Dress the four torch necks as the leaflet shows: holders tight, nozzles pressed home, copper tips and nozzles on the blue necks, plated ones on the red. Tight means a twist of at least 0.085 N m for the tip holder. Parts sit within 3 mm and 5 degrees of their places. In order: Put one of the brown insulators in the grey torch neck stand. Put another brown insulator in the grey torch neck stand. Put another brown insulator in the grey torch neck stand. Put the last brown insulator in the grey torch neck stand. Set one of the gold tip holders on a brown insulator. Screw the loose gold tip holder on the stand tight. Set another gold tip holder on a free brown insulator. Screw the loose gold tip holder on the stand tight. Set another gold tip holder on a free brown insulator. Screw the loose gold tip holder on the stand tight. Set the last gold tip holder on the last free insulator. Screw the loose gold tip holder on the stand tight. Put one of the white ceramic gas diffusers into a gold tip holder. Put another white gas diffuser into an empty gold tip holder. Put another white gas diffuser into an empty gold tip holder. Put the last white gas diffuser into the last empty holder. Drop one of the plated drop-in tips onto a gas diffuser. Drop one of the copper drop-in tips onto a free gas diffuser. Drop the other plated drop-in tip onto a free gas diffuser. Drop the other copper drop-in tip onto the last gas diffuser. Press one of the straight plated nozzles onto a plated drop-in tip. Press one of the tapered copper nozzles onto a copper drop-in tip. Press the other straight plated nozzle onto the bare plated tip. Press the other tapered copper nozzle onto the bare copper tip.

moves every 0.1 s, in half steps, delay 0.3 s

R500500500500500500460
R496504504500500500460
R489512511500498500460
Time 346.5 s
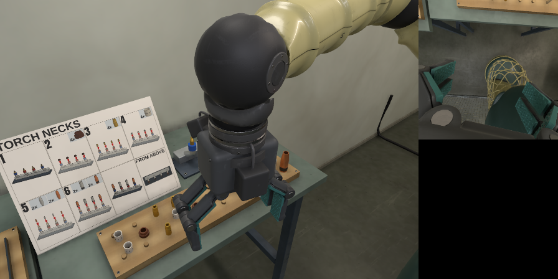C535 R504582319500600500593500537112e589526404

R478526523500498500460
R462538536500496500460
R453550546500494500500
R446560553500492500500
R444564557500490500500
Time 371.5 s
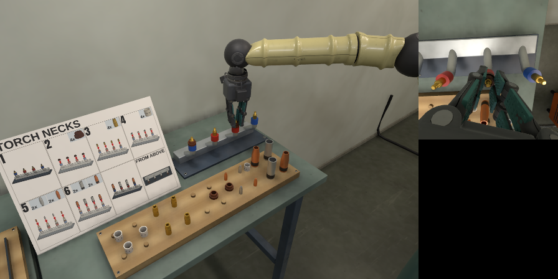C535 R518633469500600500597500526017e636569443

R501500499500500500508
hold
hold
R496498499
R489496497
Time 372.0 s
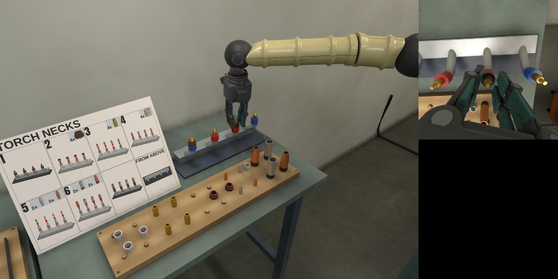C535 R519633469500600500597500526026e636570443

R487496496
hold
R500500500
R507500501
R510494501
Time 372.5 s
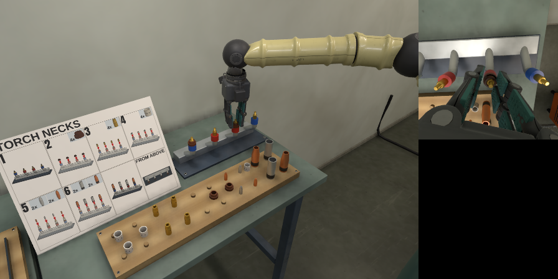C535 R517633469500600500597500526026e635569443

R507486501
R501478499500500500511
R497474497
R494468486500498500500
R488464463
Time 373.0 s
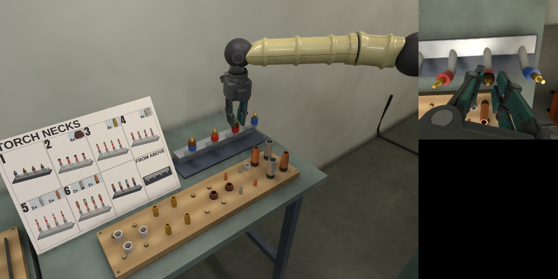C535 R519632469500600500597500526025e636569443

R479470435500496500500e491486494
R472490411500494500500
R469512403500494500500
R468522401500494500500
R468528401499492499500
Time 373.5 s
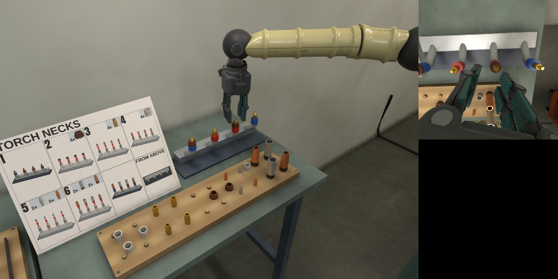C535 R516624461500600500596500528036e635565442

R469534403499492499500
R469538406499492501500
R470542407499492501500
R472546408499494499500
R472548411499494499500
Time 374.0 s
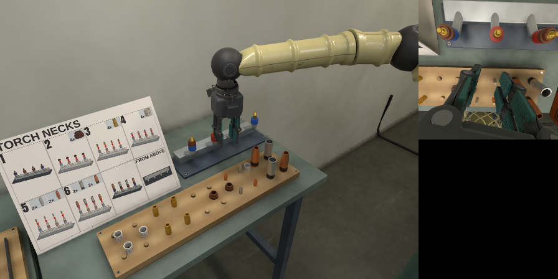C535 R508630435500600501594499534036e627564440

R475546423499494501500
R482542438499496501500
R488534458
R493526476500498500500
R496516490
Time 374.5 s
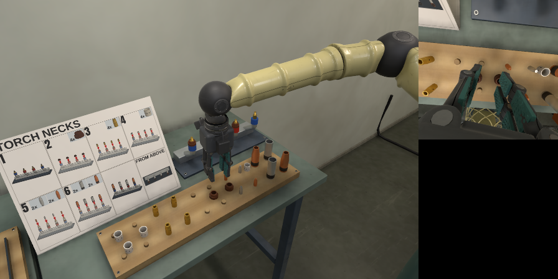C535 R500642411500600500592500540036e616567438

R499506496
hold
hold
hold
R500508503
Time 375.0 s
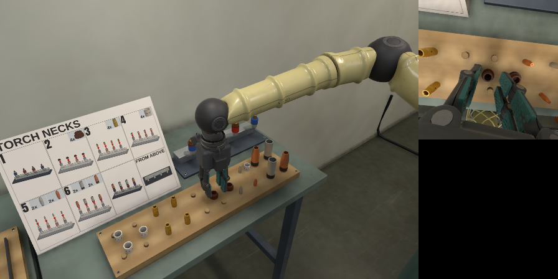C535 R498648404500600500591500541036e612570438

R500518503
R499524501
R499524499
R500516500
R500506500
hold
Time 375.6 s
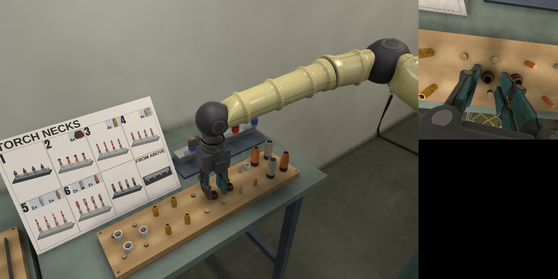C535 R498651405500600500591500541036e611572438

R500500500500500500474
hold
hold
hold
R500498497
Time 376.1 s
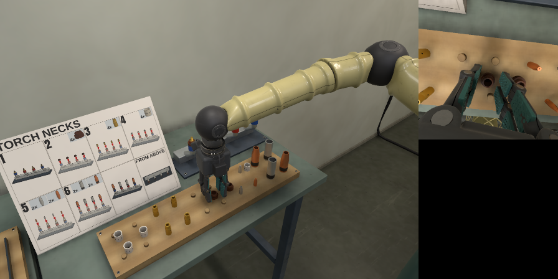C535 R498654405500600500591500541034e611573438

R500488497
R501476501
R506466511
R513462527e527492507
R525458549e540494511
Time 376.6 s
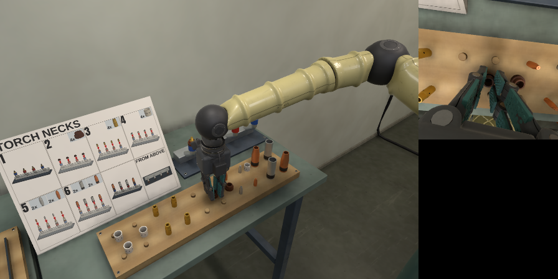C535 R498652405500600500591500541017e611572438

R535458570e552486512
R542456583
R544458584
R544460587500500500500
R544462587
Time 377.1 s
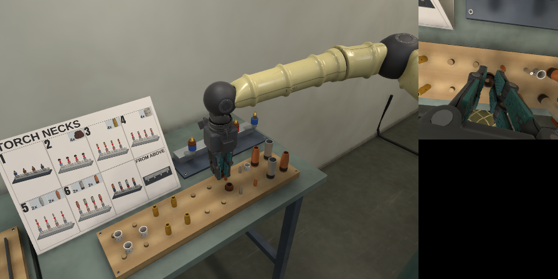C535 R504641417500600500591500541017e620569440

R545464589
R545466589
R545468589
R545468589
R546472590
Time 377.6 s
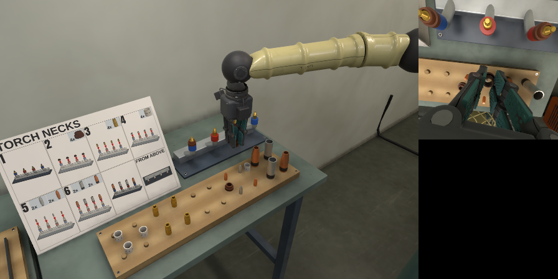C535 R517631441500600499591501541017e635566442

R544474590
R544480590
R544484587
R538494573
R530504558
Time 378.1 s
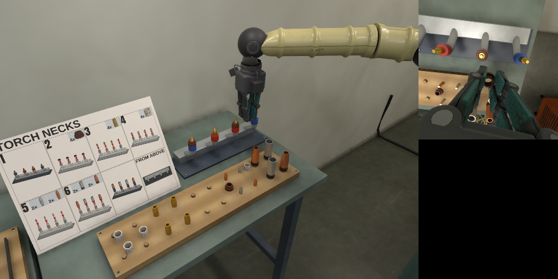C535 R529623466500600499591501541017e646565443

R517514534
R507516515
R501510504
hold
hold
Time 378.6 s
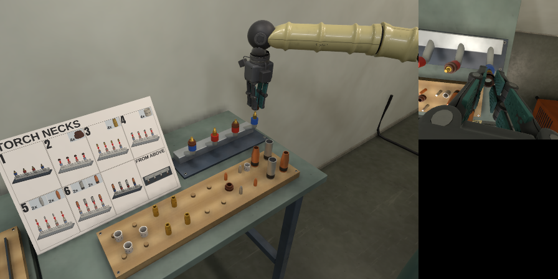C535 R537624482500600499591500541017e651567444

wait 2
R499504499
R499510499
R500516500
R500518500
R500516500
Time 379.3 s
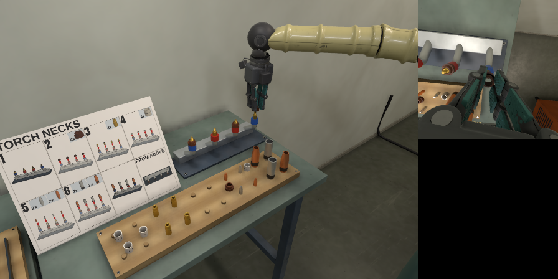C535 R537625482500600500591500541017e651567444

R499514499
R500512497
R501514499
R500514500e503514503
R500516500
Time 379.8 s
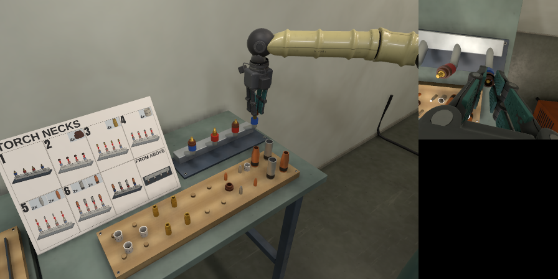C535 R537629482500600500591500541017e651569444

R500514500
R499508499
hold
hold
R500500500500500500510
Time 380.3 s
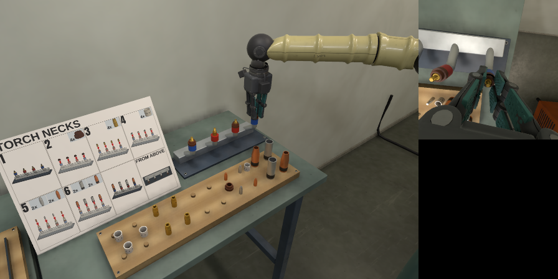C535 R537633482500600500591500541017e652572445

R500500500500500500508
hold
hold
R499500499
R493498496
